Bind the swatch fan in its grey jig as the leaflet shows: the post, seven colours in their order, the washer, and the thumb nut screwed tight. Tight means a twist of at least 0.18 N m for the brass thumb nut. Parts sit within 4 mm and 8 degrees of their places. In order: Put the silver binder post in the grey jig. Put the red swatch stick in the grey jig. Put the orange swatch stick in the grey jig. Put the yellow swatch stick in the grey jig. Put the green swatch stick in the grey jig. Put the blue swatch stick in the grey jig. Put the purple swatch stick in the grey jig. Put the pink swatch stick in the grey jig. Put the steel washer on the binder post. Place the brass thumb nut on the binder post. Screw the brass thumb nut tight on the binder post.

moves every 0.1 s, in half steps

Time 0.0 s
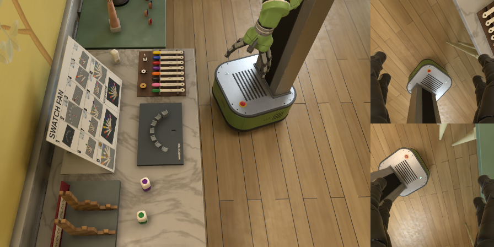C559 R525712553503599490402505519126t518426647i518574647m482574647r482426647e576681606 L561718449484599496417488555126t518574647i518426647m482426647r482574647e612682512

R501498503 L502498501
B501502500
B502506500
R503500499 L502500501 B504513500
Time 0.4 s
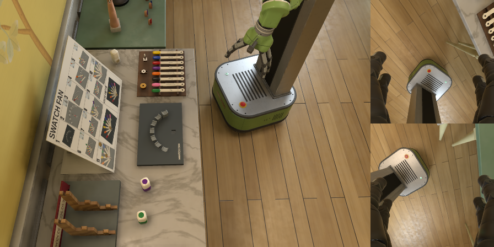C559 R525712553503599490402505519126t518426647i518574647m482574647r482426647e576681605 L561717449484599496417489555126t518574647i518426647m482426647r482574647e611682511

B506520500
B508527500
B510533500
B512539500
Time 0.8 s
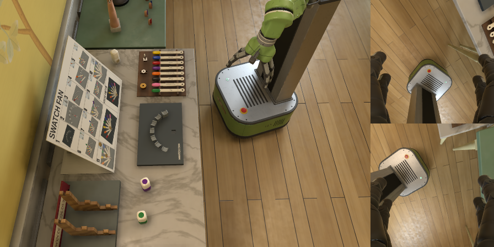C559 R526712539503599490402505519126t518426647i518574647m482574647r482426647e577681594 L562718435484599496417489555126t518574647i518426647m482426647r482574647e612682500

B514544500
B515548500
B516553500
B517557500
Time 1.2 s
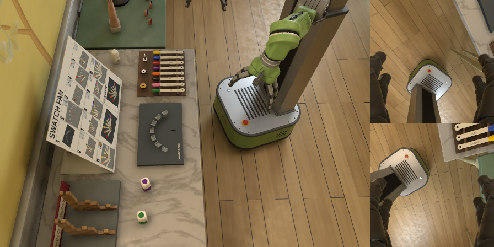C559 R526712517503599490402505519126t518426647i518574647m482574647r482426647e577681573 L562718413484599496417489555126t518574647i518426647m482426647r482574647e613682479

B519560500
B519562501
B520563501
B520565500
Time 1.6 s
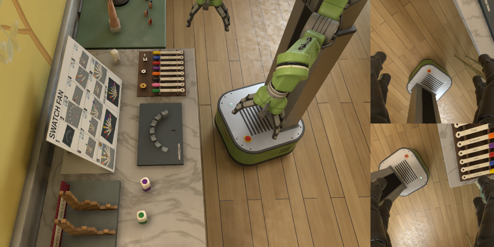C559 R527712489503599490402505519126t518426647i518574647m482574647r482426647e578681546 L563718385484599496417489555126t518574647i518426647m482426647r482574647e613682451

B520565500
B520565500
B520563500
B519561500
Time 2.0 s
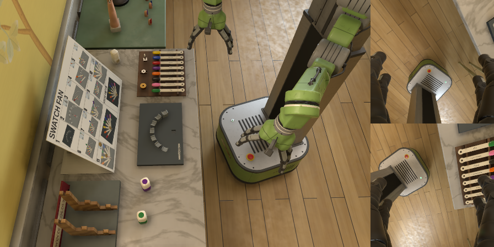C559 R528712463503599490402505519126t518426647i518574647m482574647r482426647e579681517 L564718360484599497417488555126t518574647i518426647m482426647r482574647e614682423

B518559500
B517556500
B516552500
B515548500
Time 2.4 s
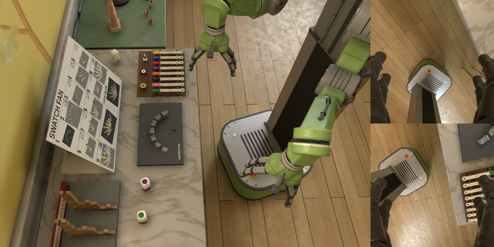C559 R529712436503599490402505519126t518426647i518574647m482574647r482426647e580681492 L565718332484599497417488555126t518574647i518426647m482426647r482574647e615682398

B513543500
B511537500
B510531500
B508524500
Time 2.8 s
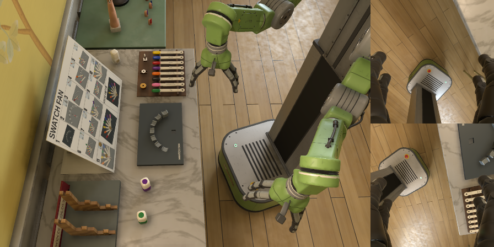C559 R529712421503599490402505519126t518426647i518574647m482574647r482426647e580681475 L565718317484599497417488555126t518574647i518426647m482426647r482574647e616682381

L501496507 B506518501
B504512501
hold
hold
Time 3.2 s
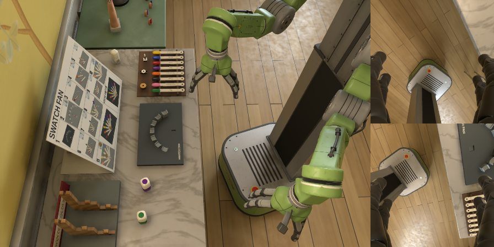C559 R529712415503599490402505519126t518426647i518574647m482574647r482426647e580681469 L566718311484599497417488555126t518574647i518426647m482426647r482574647e616682375

hold
hold
hold
hold
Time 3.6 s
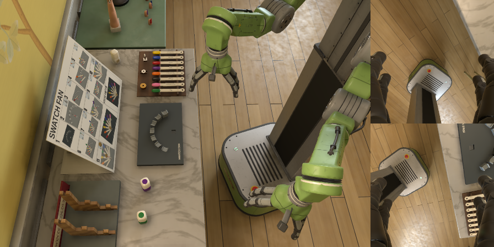C559 R529712416503599490402505519126t518426647i518574647m482574647r482426647e580681469 L566718312484599496417489555126t518574647i518426647m482426647r482574647e616682375

hold
hold
hold
hold
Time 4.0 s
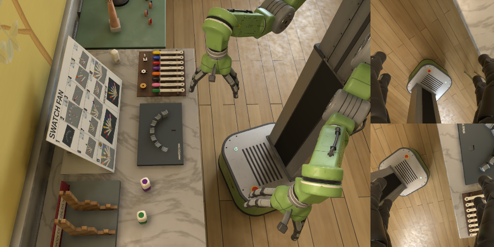C559 R529712416503599490402505519126t518426647i518574647m482574647r482426647e580681469 L566718312484599496417489555126t518574647i518426647m482426647r482574647e616682375

hold
hold
hold
hold
hold
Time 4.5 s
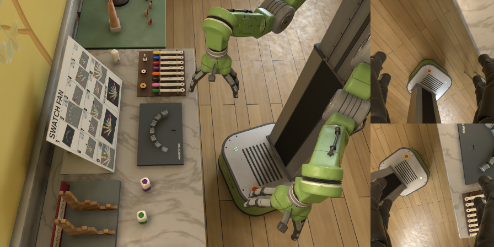C559 R529712416503599490402505519126t518426647i518574647m482574647r482426647e580681469 L566718312484599496417489555126t518574647i518426647m482426647r482574647e616682375

R480510528500486504500t500502500i500498500m500498500r500502500
R459520556502470510500t500508500i500492500m500492500r500508500
R444528573502460514500t500512500i500488500m500488500r500512500
R438530577502454514500t500511500i500489500m500489500r500511500
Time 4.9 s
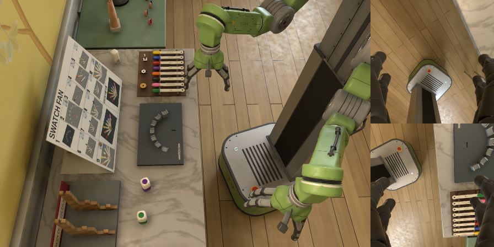C559 R522716425499600491400499501116t518434647i518566647m482566647r482434647e581683471 L566718312484599496417488555126t518574647i518426647m482426647r482574647e616682375

R435530578504454515500t500508499i500489499m500489499r500511499
R435528578506454516500t500506500i500489500m500489500r500511500
R435528578506454516500t500505500i500489500m500489500r500511500e492508507
R434530580508452515500t500506500i500488500m500488500r500512500e489504508
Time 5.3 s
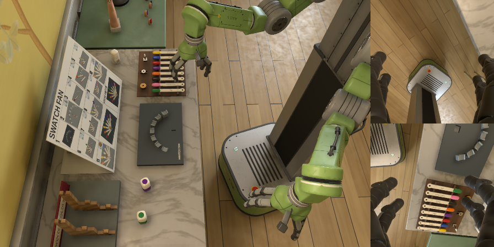C559 R507722441492599492406490467093t518443647i518553647m482553647r482447647e579686473 L565718312484599496417489555126t518574647i518426647m482426647r482574647e616682375

R434530580508452515500t500507500i500489496m500489496r500511496e486504507
R435530578508454515500t500508500i500489492m500489492r500511492e483506508
R433530577510454516500t500509500i500488486m500488486r500512486
R433532577512452517500t500509496i500488487m500488487r500512487
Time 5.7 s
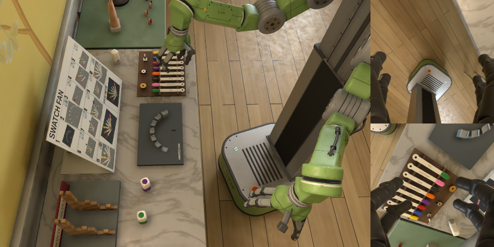C559 R493729458485599494425485436069t518452647i518537639m482537639r482463639e575687475 L566718312484599496417488555126t518574647i518426647m482426647r482574647e616682375

R434536575512452517500t500509493i500489491m500489491r500511491
R436540576513452515500t500509489i500490496m500490496r500510496
R437542574515452516500t500512487i500494499m500494499r500506499
R438544572515452516500t500511491i500495500m500495500r500505500
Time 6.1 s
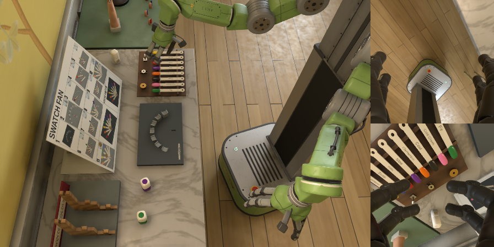C559 R478738474477597496454485413044t518466636i518525630m482525630r482475630e569689477 L565718312484599496417488555126t518574647i518426647m482426647r482574647e616682375

R440548571517452515500t500508495i500495500m500495500r500505500
R441552570517452515500t500506498i500495500m500495500r500505500
R445554565517454515500t500505499
R451550559518458513500t500506500
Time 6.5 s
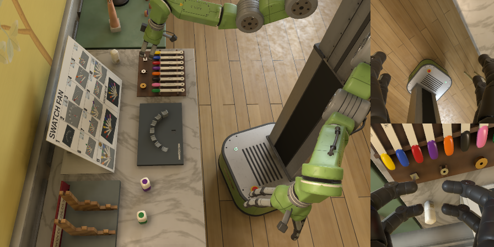C559 R465749488469595497488493401029t518475630i518520630m482520630r482480630e561691481 L565718312484599496417489555126t518574647i518426647m482426647r482574647e616682375

R462540548513470510500t500503500i500498499m500498499r500502499
R473528534508482506500t500507498i500491496m500491496r500509496
R487514518t500503500i500500501m500500501r500500501
Rt500504498i500495498m500495498r500505498
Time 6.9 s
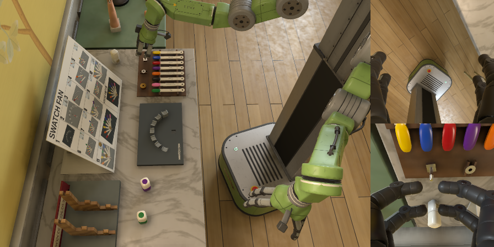C559 R459755496466594498503500400019t518481629i518515629m482515629r482485628e556692484 L565718312484599496417489555126t518574647i518426647m482426647r482574647e616682375

Rt500499501i500505502m500504502r500496502
Rt500499501i500503501m500503501r500497501
hold
Ri500502501
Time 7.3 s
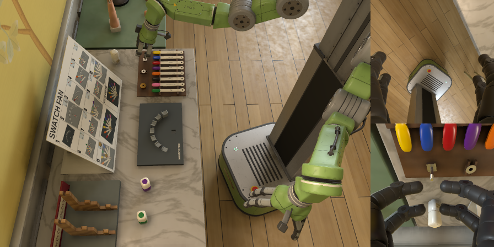C559 R459755496465594499503500400021t518481630i518518630m482518630r482482630e556692483 L566718312484599496417489555126t518574647i518426647m482426647r482574647e616682375

R496508498502496496500
R488522497501488487500
R486528496501484483500
R492528498500484485500
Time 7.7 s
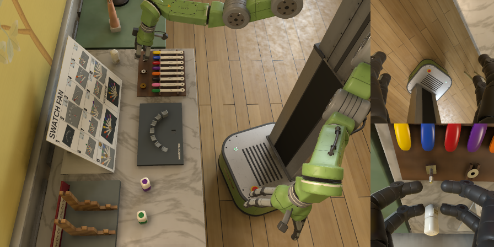C559 R457759496471596498509500400022t518481631i518519631m482519630r482481630e549690484 L566718312484599496417489555126t518574647i518426647m482426647r482574647e616682375

R500526500501490489500
R503518499
R503510499
hold
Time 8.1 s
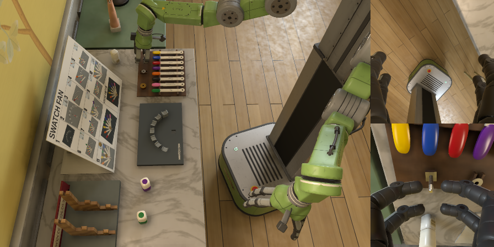C559 R456764495478597497515500401022t518481631i518519631m482519630r482481630e546689485 L565718312484599496417489555126t518574647i518426647m482426647r482574647e616682375

hold
hold
hold
hold
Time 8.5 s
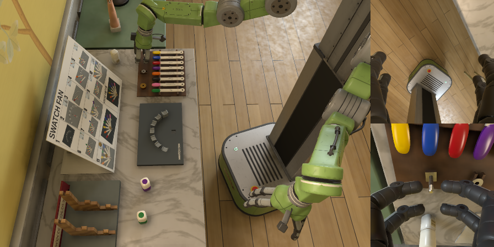C559 R456764495477597497515500401022t518481631i518519631m482519630r482481630e546689485 L565718312484599496417489555126t518574647i518426647m482426647r482574647e616682375

hold
R504496500
hold
hold
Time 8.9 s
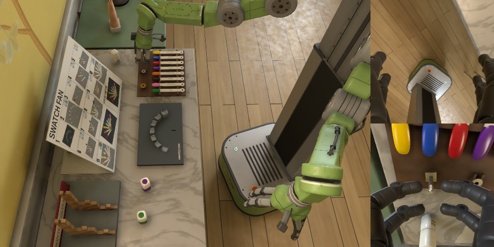C559 R457764495477597497515500401022t518481631i518519631m482519630r482481630e546689485 L565718312484599496417489555126t518574647i518426647m482426647r482574647e616682375

hold
Rt500504500i500497500m500498500r500502500
Rt500506500i500495500m500495500r500505500
hold
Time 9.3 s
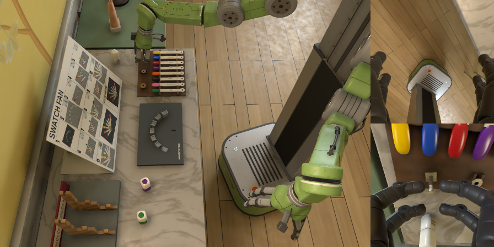C559 R457764495477597497515500401015t518485631i518516631m482516630r482484630e546689485 L565718312484599496417489555126t518574647i518426647m482426647r482574647e616682375

Rt500504500i500495500m500495500r500505500
Ri500495500m500495500r500505500
Rt500503500i500495500m500495500r500505500
Rt500503500i500495500m500495500r500505500
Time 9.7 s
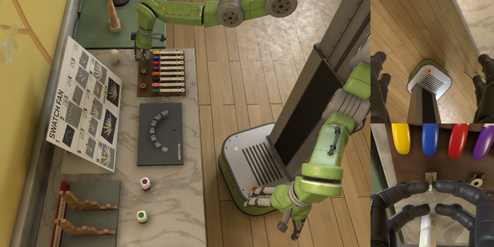C559 R457764495477597497515500401006t518489631i518511631m482510630r482490630e546689485 L565718312484599496417489555126t518574647i518426647m482426647r482574647e616682375

Rt500504500i500495500m500495500r500505500
Rt500504500i500495500m500495500r500505500
Rt500500499i500499499m500500499r500500499
Rt500501498i500496497m500498498r500502498
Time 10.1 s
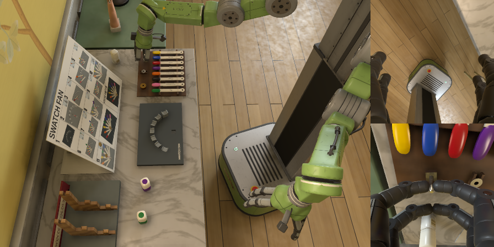C559 R457764495477597497515500401003t518490631i518509631m482507630r482493630e546689485 L566718312484599496417489555126t518574647i518426647m482426647r482574647e616682375

R502500501t500503497i500493495m500495496r500505496
Rt500505497i500492495m500493496r500507496
hold
Rt500506497i500492496m500493497r500507497
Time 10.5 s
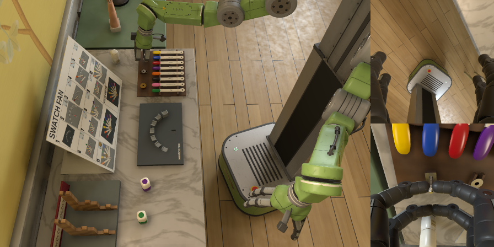C559 R457764495477597497515500401001t518490630i518508630m482506629r482494629e546689485 L565718312484599496417489555126t518574647i518426647m482426647r482574647e616682375

hold
hold
R503484499
R505468494
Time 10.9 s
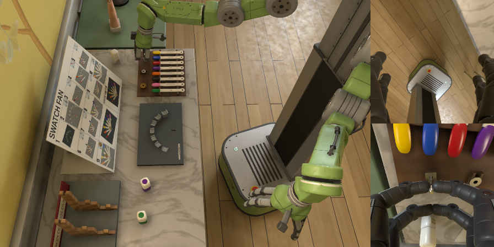C559 R457762495477597497514500401001t518491630i518508630m482506630r482494630e546689485 L565718312484599496417489555126t518574647i518426647m482426647r482574647e616682375

R511454476500500504500e523492489 Le498502499
R520450456500502509500
R529458432501504512500
R538476414499504511500
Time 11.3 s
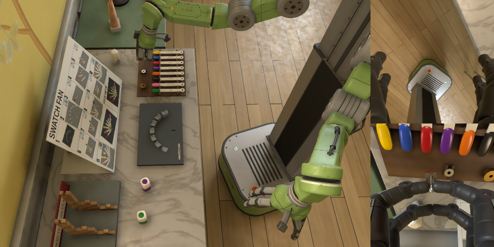C559 R461753484471596498513502401001t518491630i518508630m482506630r482494630e555689481 L566718312484599496417489555126t518574647i518426647m482426647r482574647e616682375

R540488404498502510500
R539494401496502509500
R538498403495504506500
R538500403495504506500
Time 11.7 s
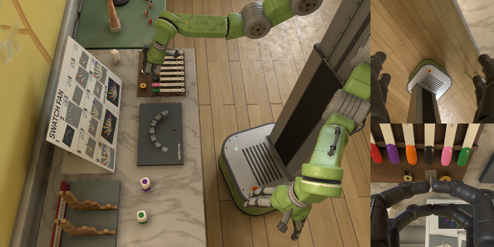C559 R468752466465594497510500401001t518491630i518508630m482506630r482494630e567693475 L566718312484599496417489555126t518574647i518426647m482426647r482574647e616682375

R538498403494504504500
R538498403494502499500
R537498402495502497500
R537500402495502497500
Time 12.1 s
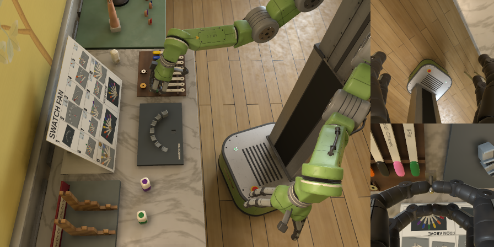C559 R477752442464593495507497400001t518491630i518508630m482506630r482494630e572695472 L566718312484599496417489555126t518574647i518426647m482426647r482574647e616682375

R537500402495504496500
R536500404497504492500
R534500403498504490500
R534500403499502488500
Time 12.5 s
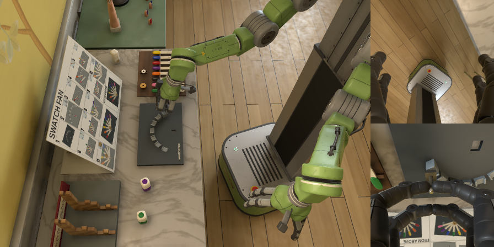C559 R484752422469595495504496400001t518491630i518508630m482506630r482494630e570694466 L566718312484599496417489555126t518574647i518426647m482426647r482574647e616682375

R533506410501502487500
R529514419503502488500
R522522439504502491500
R512526464503502493500
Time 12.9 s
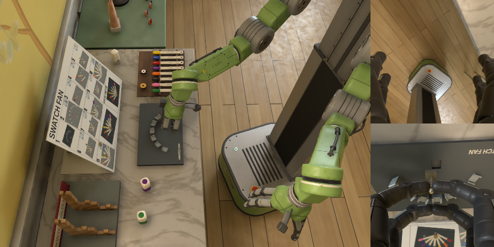C559 R490756406477597498502499400001t518491630i518508630m482506630r482494630e565692457 L566718312484599496417489555126t518574647i518426647m482426647r482574647e616682375

R507526485
R504522497
Rt500504498i500493496m500495497r500505497
R501502503t500502499i500495498m500497499r500503499
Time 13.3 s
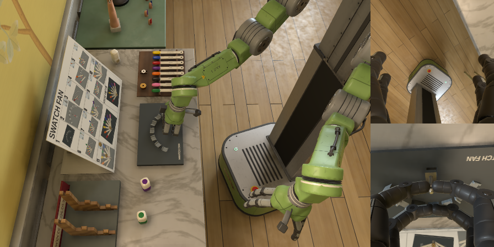C559 R490760405478597499502499400001t518491630i518508630m482506630r482494630e563693455 L566718312484599496417489555126t518574647i518426647m482426647r482574647e616682375

Ri500496498m500498499r500502499
hold
hold
R500504500499500502500
R498510499498500504500
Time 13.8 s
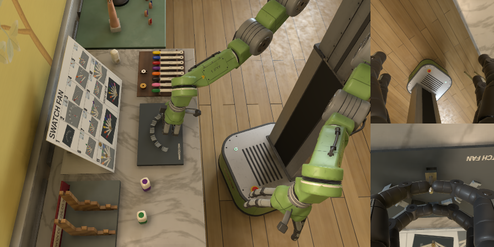C559 R490760405477597498502499400001t518490631i518508631m482506630r482494630e563693455 L566718312484599496417489555126t518574647i518426647m482426647r482574647e616682375

R500514500
R501514503
R501512503
R501510503
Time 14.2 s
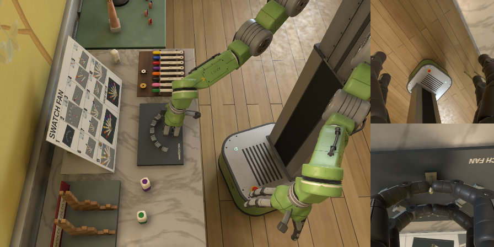C559 R490763404476597498502498400001t518490631i518508631m482506630r482494630e563694455 L566718312484599496417489555126t518574647i518426647m482426647r482574647e616682375

R502506501
hold
Rm500497498r500503498
Rt500503498i500495497m500496497r500504497
Rt500503499i500496498m500497498r500503498
R501500503t500501500i500498500m500499500r500501500
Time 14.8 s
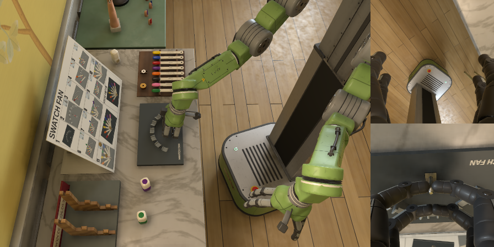C559 R490764404476597498502498400001t518490630i518508630m482506630r482494630e563694455 L566718312484599496417489555126t518574647i518426647m482426647r482574647e616682375

R501498503t500499500i500501500m500501500r500499500
R501496503t500498500m500502500r500498500
R501494503t500498500i500502500m500502500r500498500
R501478503t500497500i500503500m500503500r500497500
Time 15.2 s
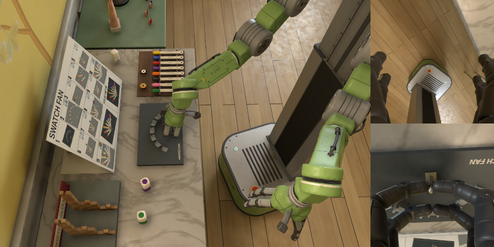C559 R490763404476597498502498400005t518488631i518509631m482508630r482492630e563694455 L566718312484599496417489555126t518574647i518426647m482426647r482574647e616682375

R500462509t500495500i500506500m500507500r500493500
R502458538498500504500t500496500i500506500m500507500r500493500
R504464572497500505500i500505500
R507480598497500505500m500503501r500497501
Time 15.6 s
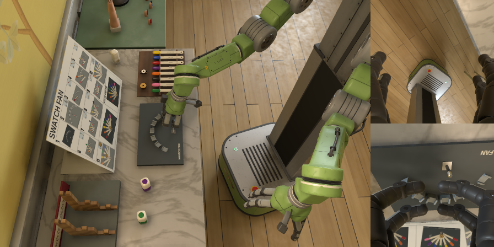C559 R490756412474596497502497400015t518484631i518515631m482515630r482485630e568694461 L565718312484599497417488555126t518574647i518426647m482426647r482574647e616682375

R507494609499500506500
R505504613501500507500
R503506612501500507500
R503506612502500505500
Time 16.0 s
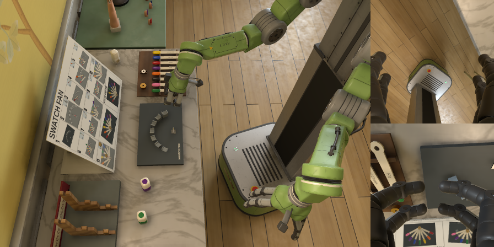C559 R491756438469595495503496400017t518484631i518516631m482516631r482484631e579697472 L566718312484599496417489555126t518574647i518426647m482426647r482574647e616682375

R506506611503500504500
R506506611504500502500
R506506611504500502500
R506504611505500503500
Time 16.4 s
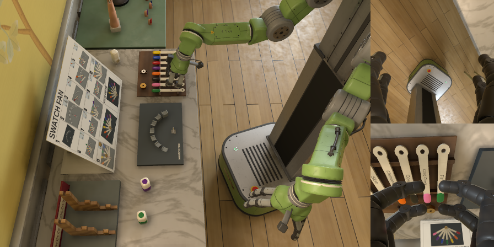C559 R491757458468595496503497400017t518484631i518516631m482516631r482484631e587698477 L566718312484599496417488555126t518574647i518426647m482426647r482574647e616682375

R504504610504500500500
R504506610504500497500
R505506608504502497500
R504506595504502497500
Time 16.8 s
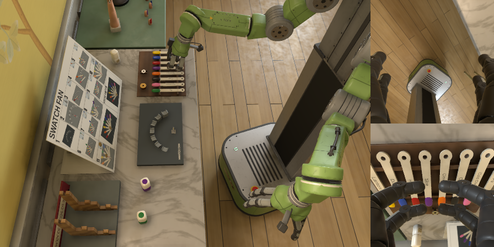C559 R492758484469595498503499400017t518484631i518516631m482516631r482484631e589698478 L565718312484599496417489555126t518574647i518426647m482426647r482574647e616682375

R503504574504500497500
R502502543
hold
hold
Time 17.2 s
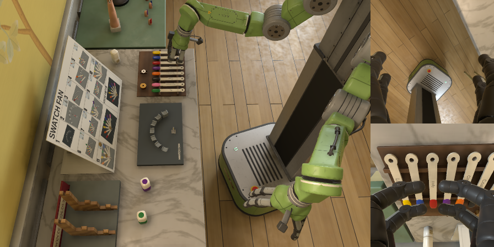C559 R492759491470595499504500400017t518484631i518516631m482516631r482484631e587698478 L565718312484599496417489555126t518574647i518426647m482426647r482574647e616682375

hold
R496508498500500487500
R492518498501500474500
R489522499501500470500
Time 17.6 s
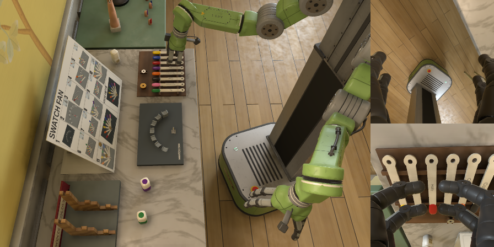C559 R492762491481598500504500400017t518484631i518516631m482516631r482484631e581697479 L566718312484599496417488555126t518574647i518426647m482426647r482574647e616682375

R492524498501502470500
R496522498501502474500
R500520500501500478500
R504518502500500487500
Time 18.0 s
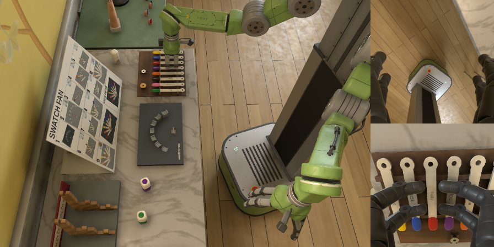C559 R491766491498600500503500400017t518484631i518516631m482516631r482484631e568695480 L565718312484599496417489555126t518574647i518426647m482426647r482574647e616682375

R502514501
R504508500
hold
Rm500501500
